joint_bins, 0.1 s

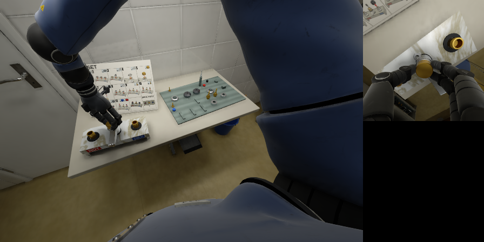R joints 128 -3 -119 110 -48 26 -31, 587 202 128, -1 1 -100, -59 -81 -1, 31, tips 0 -27 177, 15 27 178, -15 26 178. Torso joints 580. Base. Camera 131 -23 591, 62 -18 -77, -28 -96 0

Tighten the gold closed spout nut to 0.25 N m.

124 130 132 128 122 126 164 28 128 128 128 128 128 128 128 128 128 128 128 128 128
